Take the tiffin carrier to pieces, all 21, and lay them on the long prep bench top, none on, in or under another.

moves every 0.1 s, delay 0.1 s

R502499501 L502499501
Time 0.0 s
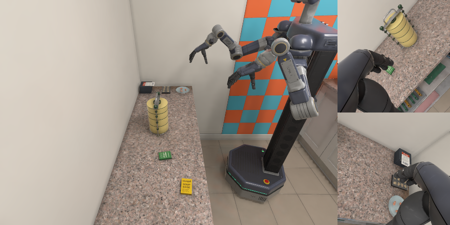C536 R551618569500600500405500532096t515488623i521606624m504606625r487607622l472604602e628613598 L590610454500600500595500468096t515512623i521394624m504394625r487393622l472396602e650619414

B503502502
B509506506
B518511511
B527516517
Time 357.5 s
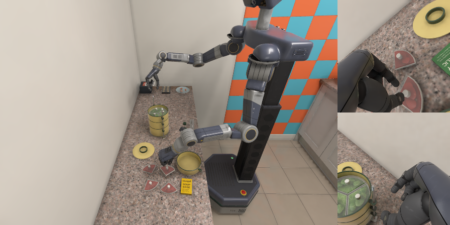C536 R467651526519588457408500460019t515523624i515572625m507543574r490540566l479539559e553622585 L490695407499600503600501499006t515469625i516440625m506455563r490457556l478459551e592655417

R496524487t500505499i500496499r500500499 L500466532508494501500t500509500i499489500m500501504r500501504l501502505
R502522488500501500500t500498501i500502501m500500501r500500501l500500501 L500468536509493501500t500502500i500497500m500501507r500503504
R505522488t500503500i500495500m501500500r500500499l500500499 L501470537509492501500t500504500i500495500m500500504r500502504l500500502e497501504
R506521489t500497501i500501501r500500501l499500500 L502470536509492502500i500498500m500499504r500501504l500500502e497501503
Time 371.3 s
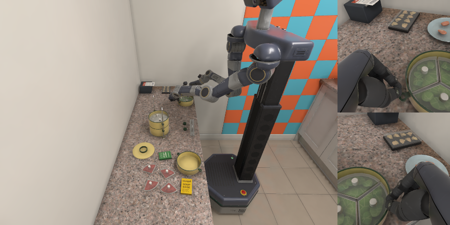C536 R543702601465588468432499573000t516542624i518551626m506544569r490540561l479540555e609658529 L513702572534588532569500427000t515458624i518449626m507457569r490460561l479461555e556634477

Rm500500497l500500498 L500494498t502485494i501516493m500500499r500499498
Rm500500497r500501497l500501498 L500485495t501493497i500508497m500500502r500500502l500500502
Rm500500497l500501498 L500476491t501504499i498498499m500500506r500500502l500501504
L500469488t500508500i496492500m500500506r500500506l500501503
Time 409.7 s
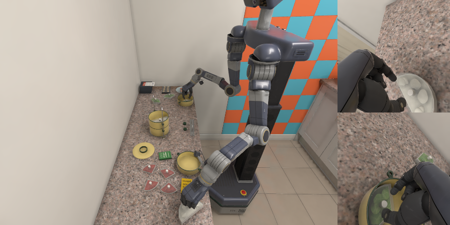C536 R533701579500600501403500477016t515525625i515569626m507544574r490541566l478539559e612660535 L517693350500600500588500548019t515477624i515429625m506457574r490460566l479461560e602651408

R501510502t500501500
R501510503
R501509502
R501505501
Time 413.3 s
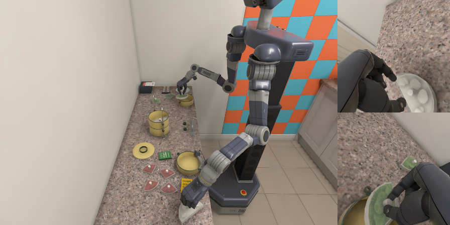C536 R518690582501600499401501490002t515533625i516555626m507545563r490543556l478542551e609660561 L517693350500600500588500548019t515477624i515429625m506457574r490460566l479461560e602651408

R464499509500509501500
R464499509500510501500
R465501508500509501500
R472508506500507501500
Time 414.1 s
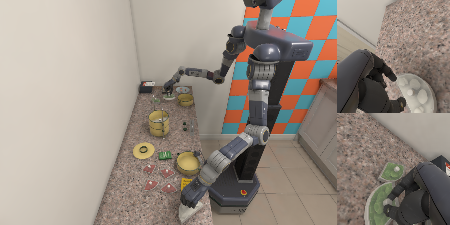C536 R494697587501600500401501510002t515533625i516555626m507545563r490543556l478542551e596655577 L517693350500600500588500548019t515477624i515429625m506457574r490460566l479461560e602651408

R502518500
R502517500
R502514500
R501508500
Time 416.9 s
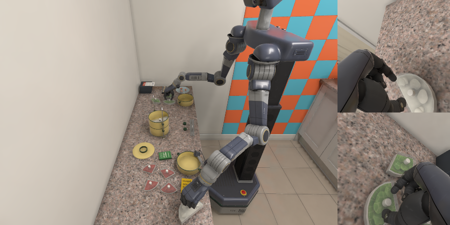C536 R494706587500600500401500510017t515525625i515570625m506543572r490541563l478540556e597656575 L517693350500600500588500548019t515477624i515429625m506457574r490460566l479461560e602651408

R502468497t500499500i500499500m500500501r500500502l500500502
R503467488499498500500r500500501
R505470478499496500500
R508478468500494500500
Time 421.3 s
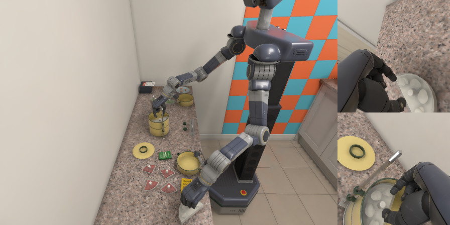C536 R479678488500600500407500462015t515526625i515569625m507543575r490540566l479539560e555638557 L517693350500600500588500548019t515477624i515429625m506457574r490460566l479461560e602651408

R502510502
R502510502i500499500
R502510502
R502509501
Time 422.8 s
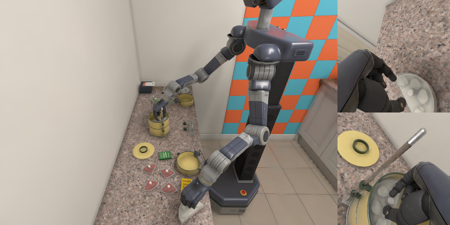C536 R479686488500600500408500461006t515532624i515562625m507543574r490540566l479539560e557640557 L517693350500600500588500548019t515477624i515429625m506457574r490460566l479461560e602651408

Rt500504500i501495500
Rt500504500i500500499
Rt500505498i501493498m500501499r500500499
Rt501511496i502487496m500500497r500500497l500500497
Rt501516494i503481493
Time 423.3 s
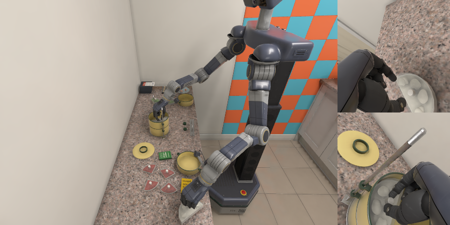C536 R479686488500600500408500462001t515535625i516560625m507543574r490540566l479539560e557640557 L517693350500600500588500548019t515477624i515429625m506457574r490460566l479461560e602651408

Rm500500497r500500497
Rt502517494m500500497r500500497l500500498
Rm500500497r500500497l500500498
Rm500500497r500500497l500500498
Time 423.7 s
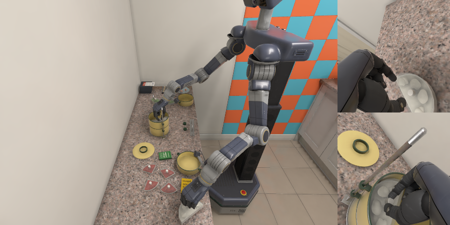C536 R479686488500600500408500462001t515535624i516558625m507544570r490540562l479539556e557640557 L517693350500600500588500548019t515477624i515429625m506457574r490460566l479461560e602651408

Rm500500497r500500497l500501498
Rt501514495i502486495m500500497l500501498
R502498501t501509497i502491497m500500497r500501497l500501498
R502492501t501507498i501493498m500500497l500501498
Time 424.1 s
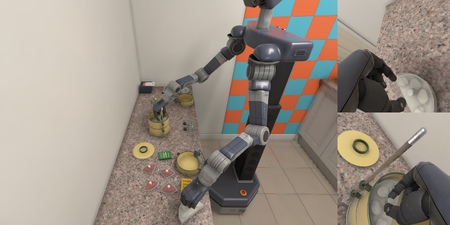C536 R480686488500600500408500462001t515535624i516558625m507544566r490540558l479541553e557640557 L517693350500600500588500548019t515477624i515429625m506457574r490460566l479461560e602651408

R501485501m500501498
R501480500t501509497i501492497m500501498r500501499l500501499
R501479500t501508498i501492498r499502499
R500480501t501509497
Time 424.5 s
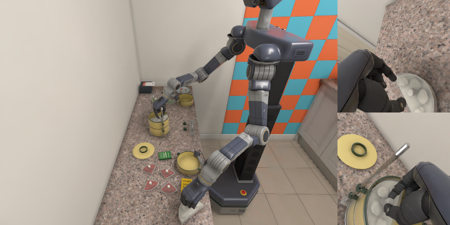C536 R480680488500600500408500462002t515535624i516559625m507545564r490541557l478542552e556639557 L517693350500600500588500548019t515477624i515429625m506457574r490460566l479461560e602651408

R500481501t501511497i502489497
R501482501t501512496i502487495
R503483501t501514496i502486495e494493503
R508486504t502515495i503484494
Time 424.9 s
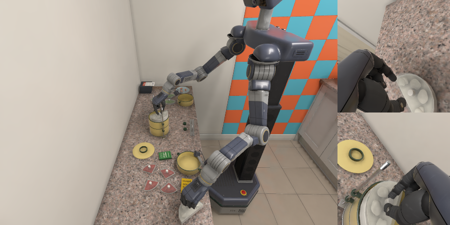C536 R480671488500600500408500462001t515535624i516558626m507545563r490542556l478542551e553637558 L517693350500600500588500548019t515477624i515429625m506457574r490460566l479461560e602651408

R515489507t502517494i503483493
R522494510
R527497512
R529499513i503484494
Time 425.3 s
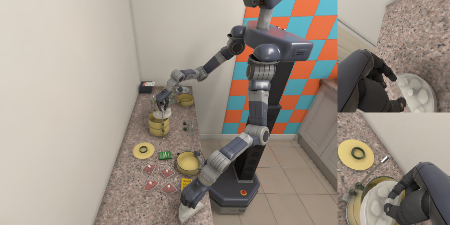C536 R488668492500600500408500462001t515535624i516558625m507545563r490542556l478542551e558641562 L517693350500600500588500548019t515477624i515429625m506457574r490460566l479461560e602651408

R529499513
R529499512
R529499511
R529500512e520511508
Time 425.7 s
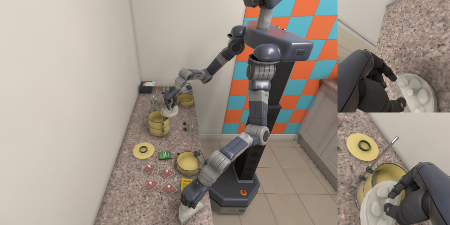C536 R501668497500600499408500462001t515535624i516558626m507545563r490542556l478542551e568647566 L517693350500600500588500548019t515477624i515429625m506457574r490460566l479461560e602651408

R528500513
R528500516
R526501520
R520503524501502499500
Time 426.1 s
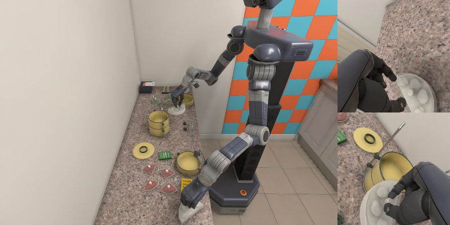C536 R513669504500600499408500462001t515535624i516558626m507545563r490542556l478542551e581653569 L517693350500600500588500548019t515477624i515429625m506457574r490460566l479461560e602651408

R512504528500503500500
R500506531500504500500
R489508531500505499500e510501505
R481508529501505499500e500497509
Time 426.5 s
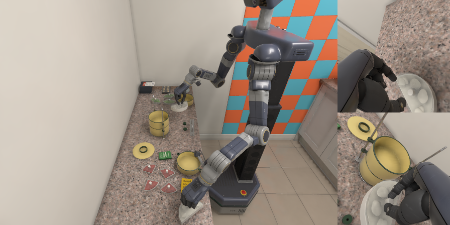C536 R513672516500600499405500467001t515535624i516558626m507545563r490542556l478542551e591657569 L517693350500600500588500548019t515477624i515429625m506457574r490460566l479461560e602651408

R477507528501505500500e495496509
R477508527500505500500e494497508
R477508527500505500500e493497509
R477508526500505501500e492495509
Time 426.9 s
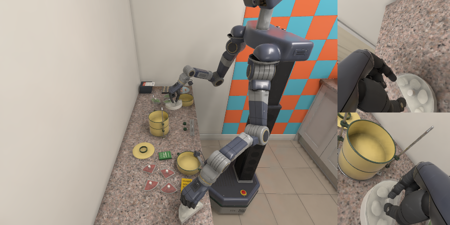C536 R502676528501600500403501475001t515535624i516558626m507545563r490542556l478542551e589655573 L517693350500600500588500548019t515477624i515429625m506457574r490460566l479461560e602651408

R476508526500505501500
R476507526500505500500
R476507526500505500500
R475507526500505501500
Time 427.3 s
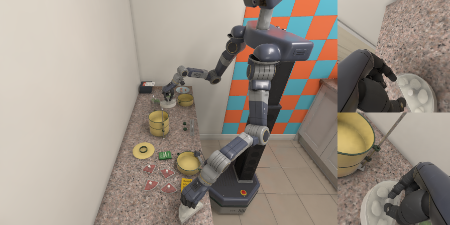C536 R491680540501600500402501482001t515535624i516558626m507545563r490542556l478542551e584652576 L517693350500600500588500548019t515477624i515429625m506457574r490460566l479461560e602651408

R475507525500505501500
R476507525500505501500
R477506526500505501500
R477507526500505500500
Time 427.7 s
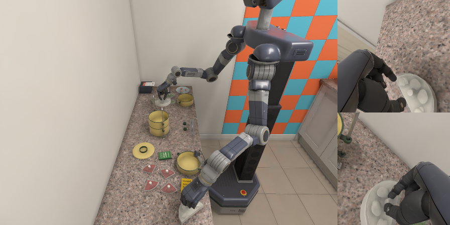C536 R481683549501600500401501489001t515535624i516558626m507545563r490542556l478542551e579649578 L517693350500600500588500548019t515477624i515429625m506457574r490460566l479461560e602651408

R477507526500505500500
R476507526500505501500
R476508526500505501500t503517494r500501499e483487506
R478510523500504501500e483486504
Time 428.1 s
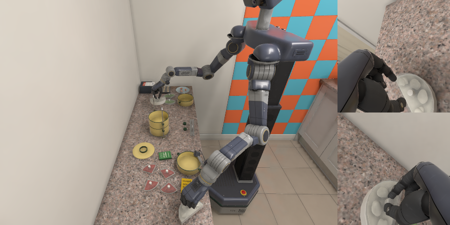C536 R469687562501600500400501497001t516536624i516558626m507545563r490543556l478542551e570643581 L517693350500600500588500548019t515477624i515429625m506457574r490460566l479461560e602651408

R480512521500504501500
R485516517500503501500
R491520511501502501500
R496521506
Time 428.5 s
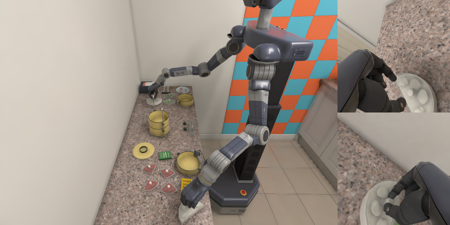C536 R461695570500600500400500502001t516535624i516558626m507545563r490543556l478542551e565639580 L517693350500600500588500548019t515477624i515429625m506457574r490460566l479461560e602651408

R498519504500501500500
R500517502
R501514501
R502508500
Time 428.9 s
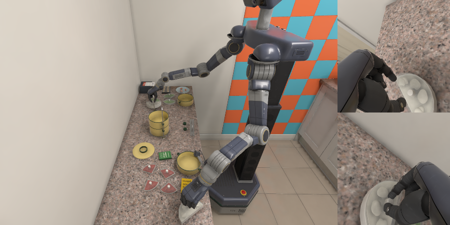C536 R460703571501600500400501503001t516535624i516558626m507545563r490543556l478542551e563639578 L517693350500600500588500548019t515477624i515429625m506457574r490460566l479461560e602651408

hold
hold
hold
R501500500
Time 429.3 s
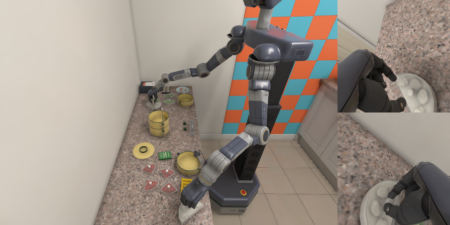C536 R461704571501600500400501503001t516535624i516558626m507545563r490543556l478542551e563639578 L517693350500600500588500548019t515477624i515429625m506457574r490460566l479461560e602651408

R501502500
R501502500
R501501500
hold
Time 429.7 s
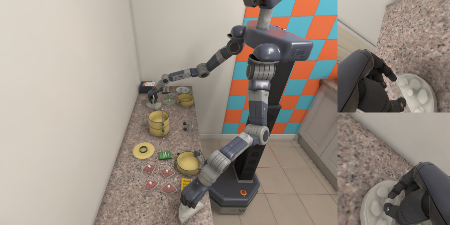C536 R460705571501600500400501503001t516535624i516558626m507545563r490543556l478542551e563639577 L517693350500600500588500548019t515477624i515429625m506457574r490460566l479461560e602651408

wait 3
R501500500
R501500499
hold
hold
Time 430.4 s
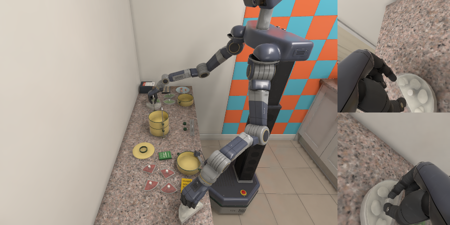C536 R460705570500600500400500503001t516535624i516558626m507545563r490543556l478542551e563639577 L517693350500600500588500548019t515477624i515429625m506457574r490460566l479461560e602651408

hold
Rt501509497i501492497 L499493509
R502499500t500499500i500499500 L498487518
R502491500t500498500i500501500 L496482527e503505507
R502482499t500499500 L495477533e503505508
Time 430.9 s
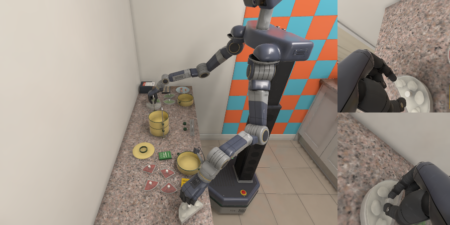C536 R461705570501600500400501503003t516534624i516559626m507545563r490543556l478542551e563639578 L516689355500600500588500548019t515477624i515429625m506457575r490460566l479461560e603653410

R501473497t500499500i500502500 L494475539501500501500e500505511
R501469495499499500500t499496500i499505500m500500502r500498504l501498503 L493476543502501501500e498505511
R501468491498498500500t499490500i499511500m500499507r500499503l500499503 L492479543503501501500e497504509
R501467487496497499500t499497500i499504500m500499505r500498507l501498505 L491482543504501501500e496503508
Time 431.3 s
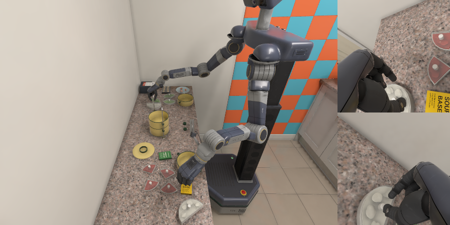C536 R461693568500600499400500502007t516531624i516562626m507545564r490542558l479541553e564639580 L513679373498600501588501548019t515477624i515429625m506457575r490460566l479461560e603655415

R501469479493494498500t499494500i499507500m500497505r500500504l500499503 L491484544504501502500e496503507
R502472473490492498500t500497500i500503500m499499504r500500504l500500503 L491486545505501502500
R503474468489490498500t500496500i500504500r500500502l500500502 L491489545507501503500
R503476467488489498500t500497500r500500502 L490492546507502503500
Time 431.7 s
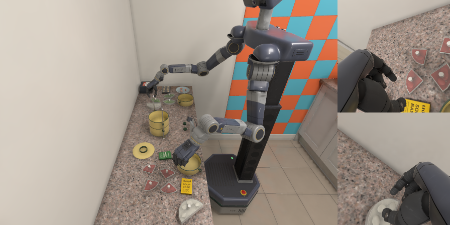C536 R461680557503599488400502492016t515525624i515570626m506542571r490541563l478540557e561636580 L508672393495600508589500547019t515477624i515429625m506457575r490460566l479461560e601657420

R503478467487489498500m500501502l500500501e489491497 L489494546507502503500
R503479467487489497500r500500502l500500501 L488494546507502503500t500501500i500499500
R503479466487489497500m500501502r500499501 L488494546507502504500
R504482465487490498500r500499501l501499501 L489495546507502504500
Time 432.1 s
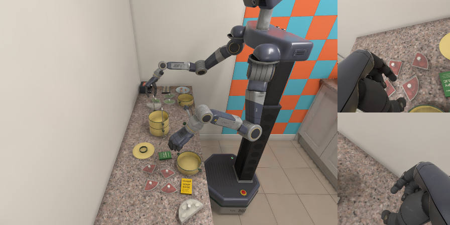C536 R462670541511595470403503474019t515523624i515571626m506543573r490541565l478540559e556633578 L503670414491598519590500544020t515477624i515429625m506457575r490460566l479461560e599658424

R504491465489491498500 L489494545507502504500e493499500
R505500466491492498500 L488493545507501503500
R506510473494495499500 L488493546507501503500
R507518481 L489493547507502504500
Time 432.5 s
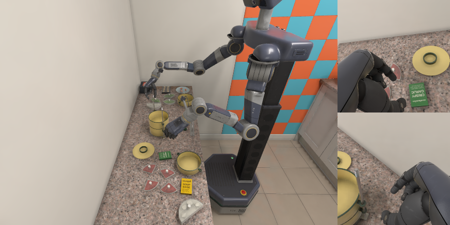C536 R464668526518589458408501461020t515523624i515571626m506544574r490540566l479539559e554633572 L497667435487595529591500542020t515478624i515428625m506457575r490460566l479461560e595658424

R507522486 L490492547507502504500
R506522488 L489493545507501504500
R506519490 L489499542506501503500
R505514492 L490507537505501502500e489497500
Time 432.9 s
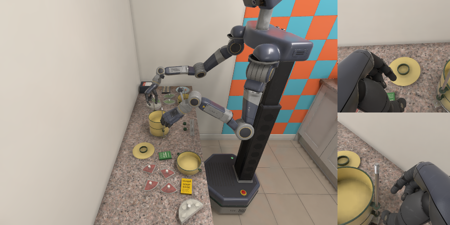C536 R466677519519588457408500461020t515523624i515571626m506544574r490540566l479539559e556637569 L491664456482590539592500540020t515478624i515428625m506457575r490460566l479461560e590657425

R503507496 L492516529503501502500e494499501
L494522521t500499500e499501504
L496523517i500501500
L496522513
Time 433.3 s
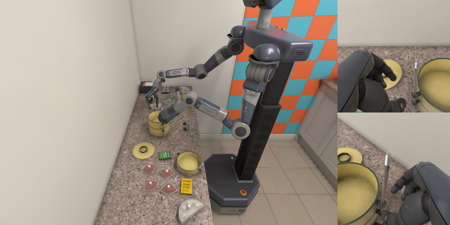C536 R467680518518588457408500461020t515523624i515571626m506544574r490540566l479539559e557637568 L487672468482589543592500539020t515478624i515428625m506457575r490460566l479461560e589657427

L497520511
L498515508
L499508504t500501500
hold
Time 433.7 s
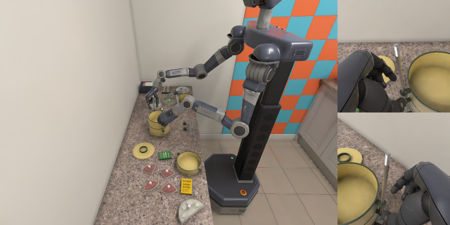C536 R467680518518588457408500461020t515523624i515571626m506544574r490540566l479539559e557637568 L486680472482588543592500539019t515477624i515429625m506457575r490460566l479461560e589657428

hold
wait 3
L501500499
hold
hold
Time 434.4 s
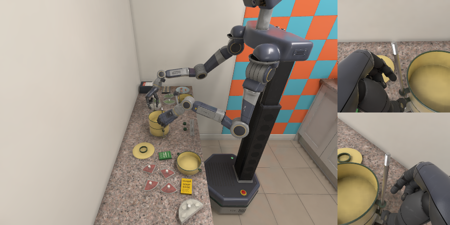C536 R467680518518588457408500461020t515523624i515571626m506544574r490540566l479539559e557637568 L486680472481588543592501539020t515478624i515429625m506457575r490460566l479461560e589658428

hold
R503503497t500501500i499498500 L500503502t500497500i500502500
R504507494i500498500 L499507505501500500500t501492499i501507499m500500498r500500498l500500498
R504509493t501505499i501494499m500500499 L499508506t500498500i500502500m500499500r500501500l501500500
R504509493t500503500i500497500m500499500 L499508506t500493499i500506499m500500498r500500499l500500499
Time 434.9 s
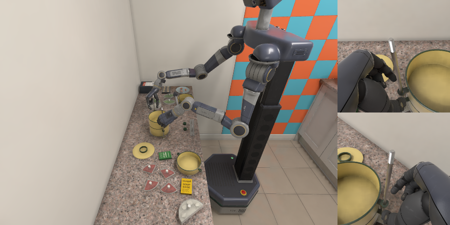C536 R467682516518588457408500461019t515523624i515570626m506544574r490540566l479539559e557638568 L485682473481588543592500539016t515475624i515431625m506457574r490460566l479461559e589658428

R505509493t500504500i500495499m500500499 L499508506t499500500i499500500m500500501r500500501l500500501
R505508495t500500501i499500500m500500501 L498507506t500493499i500506499m500500499r500499499l500500499
R504504497 L499504503500500500500t500503501i500498501m500500501r500500501l500500501
hold
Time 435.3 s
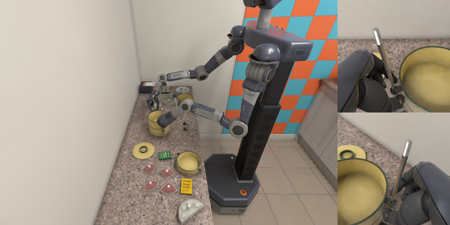C536 R469686513518588457408500461013t515527624i515566625m506543574r490540566l479539559e558640566 L484686476482588544592500539008t515470624i515436624m506457573r490460565l479461559e588657429

hold
hold
R501500499t500504499i500498500 L502500501t500496499i500503499
R501501498t501509498i501493498m500500498r500500498l500501499 L502501502t501491498i501508498m500500498r500500498l500500498
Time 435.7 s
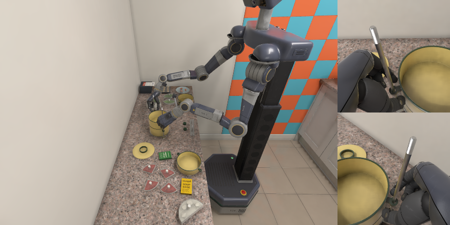C536 R469686513518588457408500461013t515527625i515567625m506543574r490540566l479539559e558640566 L484686476482588544592500539013t515473624i516433625m506457574r490460566l479461560e588657429

R501501498t500506500i500495500m500501500r501500500l500501500 L502501502t500494500i500504500m500500501r499500500l501500500
Rr500500501 Lm500500501r500500501
R502499500t500501501i500499501m500500501r500500501l500500501 Li499501501r500500501l500500501
Rt500504500i501496500 Lt500497500i500504500
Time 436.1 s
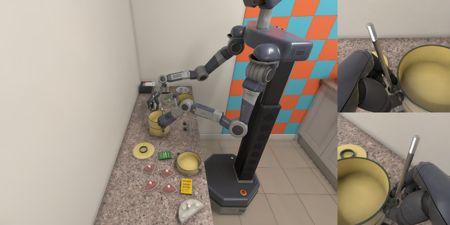C536 R469687513518588457408500461005t515533625i515562625m506544574r490540566l479540559e558640566 L484687476482588543592500539005t515467624i515438625m506457574r490460566l479461560e588657429

Rt500505500i501495500 Lt500496500i500505500
Rt500505500i500495500 Lt500495500i501505500
Rt500503500i500495500 Lt500495500i500505500
Rt500502499 Lt501500500i501506500
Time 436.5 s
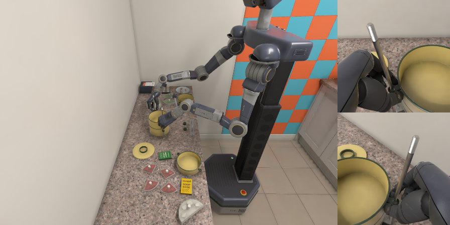C536 R469687513518588457408500461000t515536625i516559626m506543574r490540566l479539560e558640566 L484687476482588543592500539000t515464625i516441626m506457574r490460566l479461560e588657429

Rt501509497i502492497m500500499r500500499l500500499 Lt501496498i501506498
Rt502515495i503485494m500500497r500500497l500500497 Lt501489496i502512495m500500498r500500498l500500498
Rt502520493i503481492 Lt502481493i503517492m500500497r500500497l501500497
R502495499m500500497r500500497l501500497 L502496501t502480493i504518493m500500497r500500497
